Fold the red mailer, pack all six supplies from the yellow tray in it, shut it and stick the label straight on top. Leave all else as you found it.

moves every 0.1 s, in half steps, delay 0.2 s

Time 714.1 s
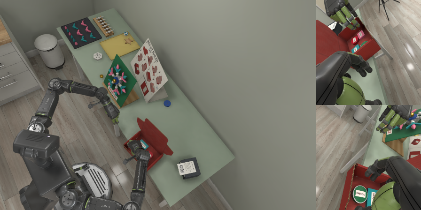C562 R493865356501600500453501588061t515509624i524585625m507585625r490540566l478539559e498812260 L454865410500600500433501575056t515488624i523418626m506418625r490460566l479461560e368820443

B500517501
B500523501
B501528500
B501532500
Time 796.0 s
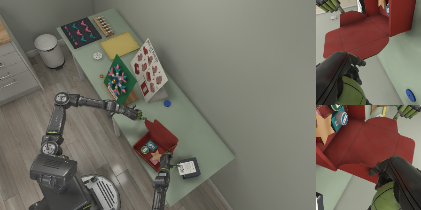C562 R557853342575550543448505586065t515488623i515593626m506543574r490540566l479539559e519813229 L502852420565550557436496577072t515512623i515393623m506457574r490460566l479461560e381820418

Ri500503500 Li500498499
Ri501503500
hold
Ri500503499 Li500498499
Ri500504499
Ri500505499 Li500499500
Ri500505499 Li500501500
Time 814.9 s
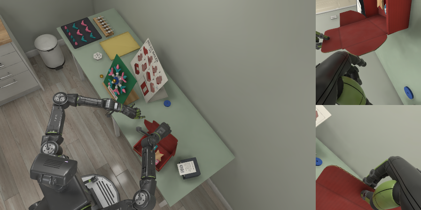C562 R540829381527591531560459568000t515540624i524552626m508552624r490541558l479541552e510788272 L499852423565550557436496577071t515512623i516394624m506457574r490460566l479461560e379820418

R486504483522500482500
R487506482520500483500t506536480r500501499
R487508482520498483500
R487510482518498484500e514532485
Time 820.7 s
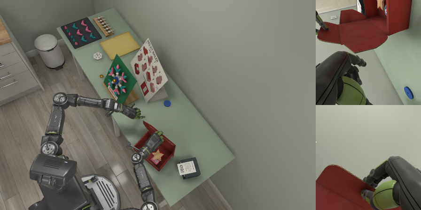C562 R533832374552561560540421546000t515541623i524552626m506553625r490543556l478542551e519804261 L499852422565550557436496577071t515512623i516394624m506457574r490460566l479461560e379820418

R500532497509500491500
R500538497510500490500e505536511
R500540497512500489500e504538512
R502540496512500489500
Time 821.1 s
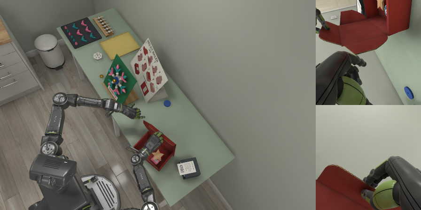C562 R533833373555554564536416540000t515541623i524552626m506553625r490543556l478542551e520808261 L499852422565550557436496577071t515512623i516394624m506457574r490460566l479461560e379820418

R501540494509502489500
R501534494511502487500
R501532494510500490500
R502528496507500493500
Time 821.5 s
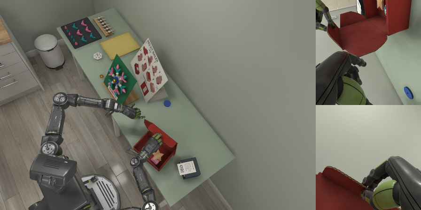C562 R533838373559542569528409531000t515540624i524552626m506552624r490543556l478542551e520816263 L499852423565550557436496577071t515512623i516394624m506457574r490460566l479461560e379820418

R502524499504502495500
R503520500500502497500m499484491
hold
hold
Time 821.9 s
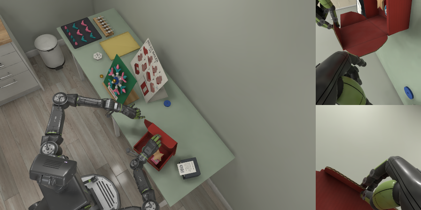C562 R533841372562532572521405524000t516539624i524551625m506552624r490543556l478542551e520822264 L499852422565550557436496577071t515512623i516394624m506457574r490460566l479461560e379820418

R503512498
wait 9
Rt506536480m500485492
hold
hold
hold
hold
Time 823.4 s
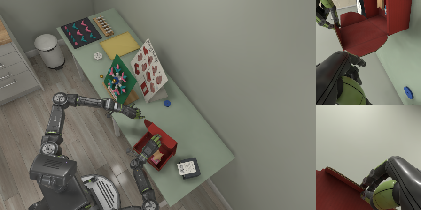C562 R533842373562530572520405523000t515539624i523551625m504552624r490543556l478542551e520823264 L499852423565550557436496577071t515512623i516394624m506457574r490460566l479461560e379820418

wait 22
Rt505536480i494478488
hold
hold
hold
hold
hold
hold
L502500496500496500500
L503504493500492500500
L504506492499488498500
L506506491498484497500
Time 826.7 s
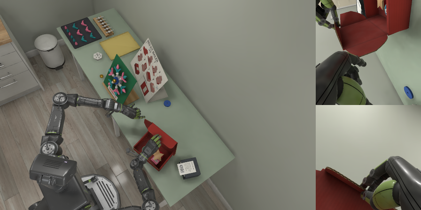C562 R533842373562530572520405523000t515539624i524551625m504552624r490543556l478542551e520823264 L499852423564550558435496576071t515512623i516394624m506457574r490460566l479461560e379820418

L507508490498482497500
L510504490498484497500
Ri494477488m501486493 L509502489499490498500
L506500488
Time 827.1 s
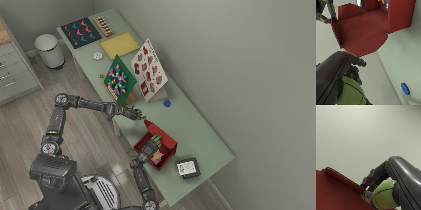C562 R533842373562530572520405523000t515539624i524551625m504552624r490543556l478542551e520823264 L500854421558550564427498568071t515512623i516394624m506457574r490460566l479461560e381824418

L505498489500498500500
L505496489
L504496488
L502498486i499497499
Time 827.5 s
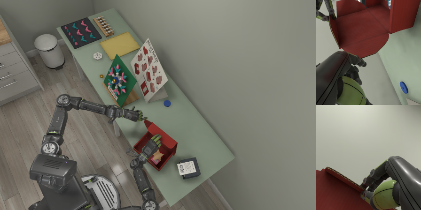C562 R533842373562530572520405523000t515539624i523551625m504552624r490543556l478542551e520823264 L502855420555550566424499564071t515512623i516395624m506457574r490460566l479461560e383826418

L502498486
L502496486i499495498
L501496484i500494498
R502512499497500502500 L497496482i500493497
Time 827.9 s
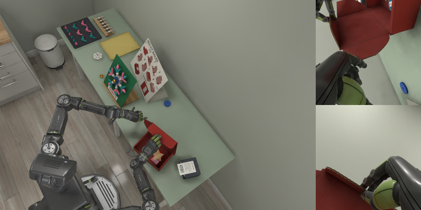C562 R533842373562530572520405523000t515539624i523551625m504552624r490543556l478542551e520823264 L502855419555550567423499564070t515512623i515398625m506457574r490460566l479461560e384826418

L497494482i500492497
L496494481
R502510499t504537479 L496496481i500492497
L495496479
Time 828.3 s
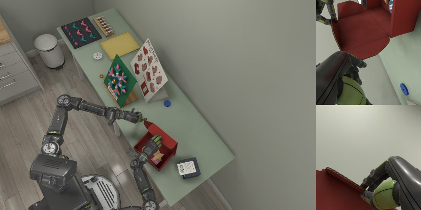C562 R533842372562530572520405523000t515539624i523551625m504552624r490543556l478542551e520823264 L501854417555550567423499564070t515512623i515397625m506457574r490460566l479461560e384826418

L497496475i500491496
L499496474e503496500
L501496474i500492497
L501496477
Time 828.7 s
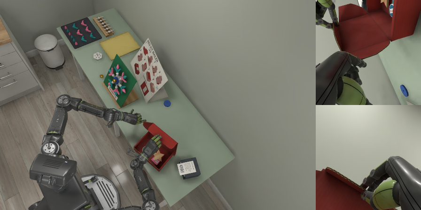C562 R533842372562530572520405523000t514539624i523551625m504552624r490543556l478542551e520823264 L500854414555550567423499564071t515512623i515395624m506457574r490460566l479461560e383827418

L502496479
L502496479i500494497
L504496478
L504496478i500497498
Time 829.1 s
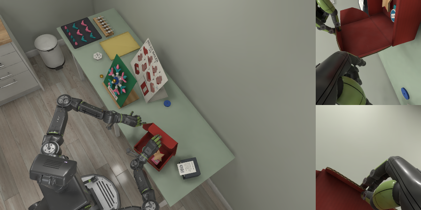C562 R533842372562530572520405523000t514539624i523551625m504552625r490543556l478542551e520823264 L500854410555550566424499564073t515512623i515392623m506457574r490460566l479461560e384826418

L501496480i500496498
L498498484
Li500495498
hold
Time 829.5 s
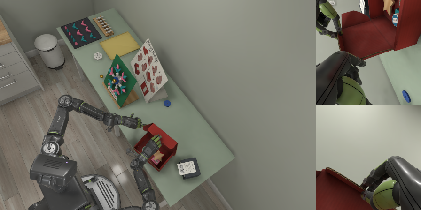C562 R533842372562530572520405523000t514539624i523551625m504552625r490543556l478542551e520823264 L500854406555550566423499564072t515512623i515394623m506457574r490460566l479461560e385827417

hold
Li500497499
hold
L500496497i500499500
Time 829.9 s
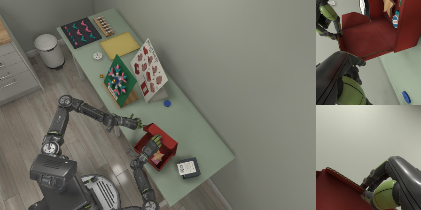C562 R533842372562530572520405523000t514539624i523551625m504552624r490543556l478542551e520823264 L500854405555550566424499564073t515512623i515392623m506457574r490460566l479461560e386827417

L501498492
L504498488
L504498482i500499500
Ri494476487 L508496480
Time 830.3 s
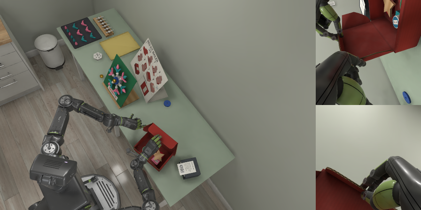C562 R533842372562530572520405523000t514539624i523551625m504552624r490543556l478542551e520823264 L500854404556550566424499564072t515512623i515394623m506457574r490460566l479461560e386827417

L509496479i501498499
L509496479
L511498480
L510500483
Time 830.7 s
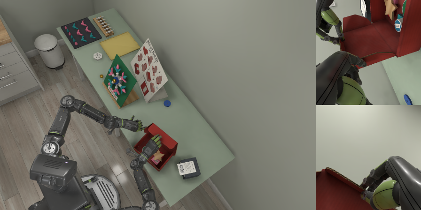C562 R533842372562530572520405523000t514539624i523551625m504552624r490543556l478542551e520823264 L502853401555550566423499564071t515512623i516395624m506457574r490460566l479461560e389828417

L508500487
L506500491i500495498
L503498493
Li500496498
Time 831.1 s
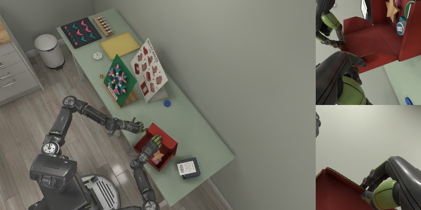C562 R533842372562530572520405523000t514539624i523551625m504552624r490543556l478542551e520823264 L504854398555550566423499564071t515512623i515396624m506457574r490460566l479461560e392828417

L500498497i500497499
Li500499500
Li500501501
Ri494476486 Li500502501
Li501502501
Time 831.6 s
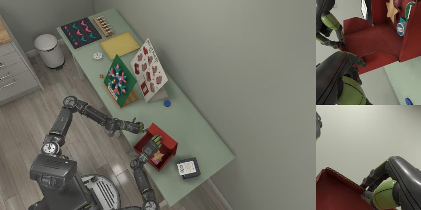C562 R533842372562530572520405522000t514539624i523551625m504552624r490543556l478542551e520823264 L504854398555550566424499564070t515512623i515396624m506457574r490460566l479461560e392828417

Li501502500
hold
hold
Li500499500
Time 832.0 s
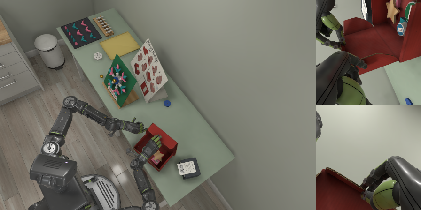C562 R533842372562530572520405523000t514539624i523551625m504552624r490543556l478542551e520823264 L504854398556550566424499565068t515512623i516401625m506457574r490460566l479461560e392828417

Li500500501
hold
Li500501500
hold
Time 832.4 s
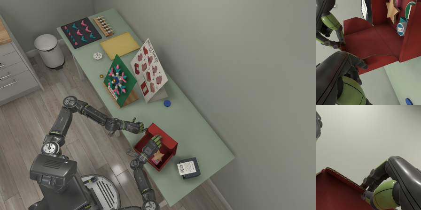C562 R533842372562530572520405523000t514539624i523551625m504552624r490543556l478542551e520823264 L504854398556550566424499565067t515512623i516403626m506457574r490460566l479461560e392828417

Li499498499
hold
Li499497499
hold
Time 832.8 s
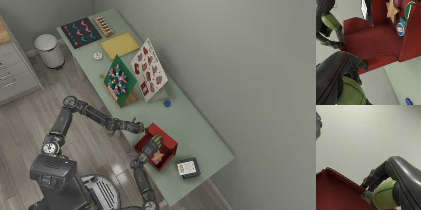C562 R533842372562530572520405523000t514539624i523551625m504552624r490543556l478542551e520823264 L504854398556550566424499565066t515512623i516405626m506457574r490460566l479461560e392828417

hold
Li500498500
hold
Li500499500
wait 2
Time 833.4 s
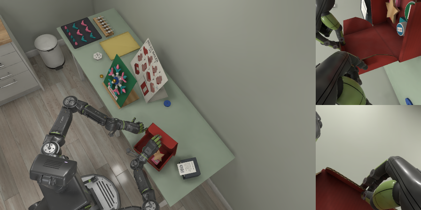C562 R533842372562530572520405523000t514539624i523551625m504552624r490543556l478542551e520823264 L504854398555550566424499565067t515512623i515403626m506457574r490460566l479461560e392828417

hold
hold
Li500498499
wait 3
Li500498500
hold
Li500499500
hold
hold
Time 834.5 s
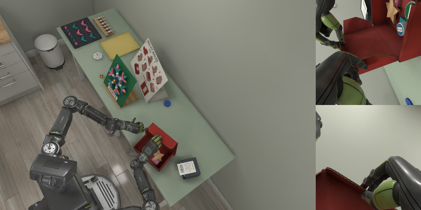C562 R533842372562530572520405523000t514539624i523551625m504552624r490543556l478542551e520823264 L504854398555550566424499564067t515512623i516403626m506457574r490460566l479461560e392828417

hold
Li500499500
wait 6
Rt503538478i495477487 Li500498499
hold
hold
hold
hold
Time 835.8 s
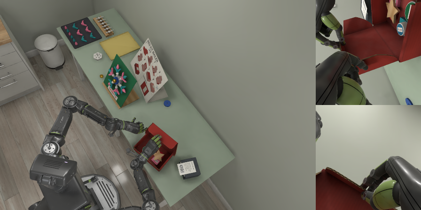C562 R533842372562530572520405523000t514539624i523551625m504552624r490543556l478542551e520823264 L504854398556550566424499565066t515512623i516404626m506457574r490460566l479461560e392828417

hold
Li499499500
hold
hold
Li500499500
Li500499500
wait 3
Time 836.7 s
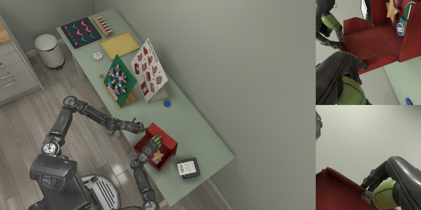C562 R533842372562530572520405523000t514539624i523551625m504552624r490543556l478542551e520823264 L504854398556550566424499565066t515512623i515404626m506457574r490460566l479461560e392828417

hold
hold
Li500498499
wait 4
Li501498500
hold
Li500499500
hold
R500510500495500503500 L497498500
R500506500493500505500e498488504 L493498505
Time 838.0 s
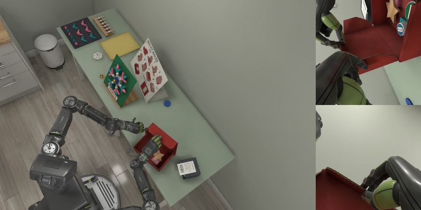C562 R533842372562530572520405523000t514539624i523551625m504552624r490543556l478542551e520823264 L504854398556550566424499564067t515512623i516404626m506457574r490460566l479461560e392828417

R501500502492500506500 L489498513
R500496500489502508500 L484500519
R500492500487502509500 L479502522
R501490502489500508500 L479500525i501500500
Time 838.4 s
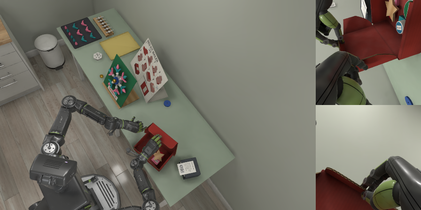C562 R533841373562533571522406525000t514539624i523551625m504552624r490543556l478542551e520821264 L503854400556550566424499565067t515512623i515404626m506457574r490460566l479461560e390828417

R501490502489500508500 L481500526
R502486503487500509500 L486500522i500494499
R505482504485500510500t501521492i498488495m501493497 L490498517i499491498
R505480504485500513500t500499500i500499500m500499500 L494498509
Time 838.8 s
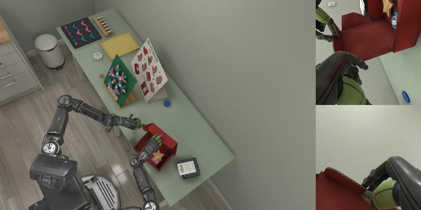C562 R533839373560542568528409531000t513539624i523551625m504551624r490543556l478542551e520817263 L499854406556550566424499565067t515512623i516404626m506457574r490460566l479461560e384827417

R505476504482500516500t500498500i500502500m499502500e493454497 L498496504
R505472504482500516500t500496500i500504500m499504500e492448499 Li500498500
R500466497483500514500t500501500i499501500m500501500
R492460489486500512500t500499500i499502500m500502500 L498498497
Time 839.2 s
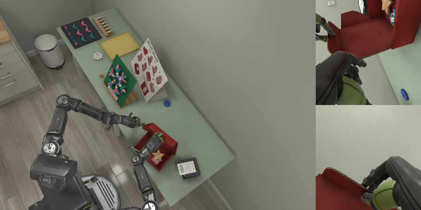C562 R534835374554556563537417542002t514536624i523552625m504553625r490543556l478542551e520809262 L498854408556550566424499565071t515512623i515395624m506457574r490460566l479461560e382827418

R484460477490500507500t500490500i500513500m500512500r500499502l500499503
R479460471492500503500t501477500i500521500m501523500r500498506
R484464467493496500500t501492500i501510500m502510501r500499504l501497504
R497474465488492496500t501487500i501514500m502514501r500497504l501499505e493468459
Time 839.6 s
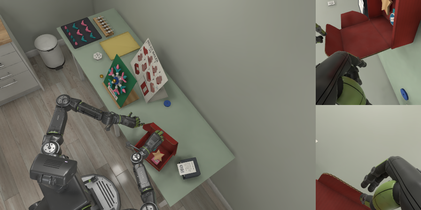C562 R532828371550565557543424549016t514530625i523561626m504562625r490542557l478541553e518800259 L497854408555550566424499564071t515512623i515396624m506457574r490460566l479461560e382827418

R512486462483488493500t501495500i501507500m501506500r500498504e492472451
R524494461480484489500t500488500i500514500m500513500e492480447
R527498461479482488500t500496500i500505500m500504500r500500502l500500502e493482449
R525500463479482488500t500492500i500508500m500508500r500500502e489480454
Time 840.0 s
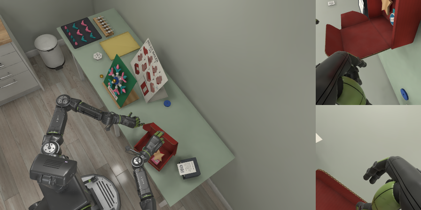C562 R533824364549569553536429560047t515516625i524577626m506578626r490539563l479539558e517793251 L497854408556550566424499565071t515512623i515396624m506457574r490460566l479461560e382827418

R522502462477482489500t500493500i500507500m500507500
R524504461476482487500r500501501
R527500461478482486500t500495500i500504500m500504500r500501501 L499496498
R528500460477482489500
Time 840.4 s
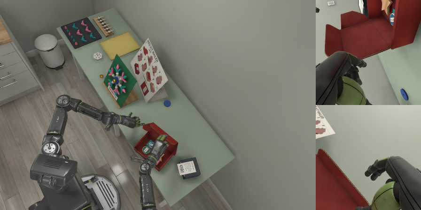C562 R538825356548573548521437575066t515506625i524588626m506588626r490539565l479539559e514789240 L498854408555550566424499565071t515512623i515396624m506457574r490460566l479461560e382827418

R527500461479480488500t500497500i500503500m500503500
R526502464481480487500
R527506466482480486500t500497500i500504500m500504500
R531510471484478484500
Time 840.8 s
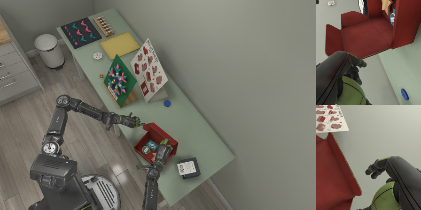C562 R544825348549576543503449586074t515502625i524591626m506591626r490540566l479539559e509782234 L498854408556550566424499565071t515512623i515396624m506457574r490460566l479461560e382827418

R533514474487478485500t500496500i500504500m500504500
R533516477490478485500e504502502
R530518476488478486500t500496500i500504500m500504500e512518496
R533520474487478485500
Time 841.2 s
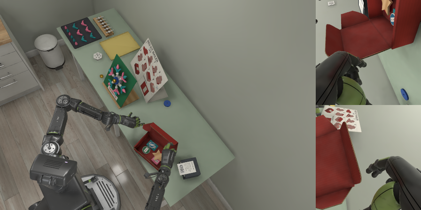C562 R551828342551575543483459590083t515498625i524596626m506595626r490540566l479539559e506777233 L498854408555550566424499564071t515512623i515396624m506457574r490460566l479461560e382827418

R535520473487478485500t501496500i500503500m500504500
R535516477488478484500
R537516476487476482500t500497499i500503499m500504499e522536499
R537518476487476482500e523542498
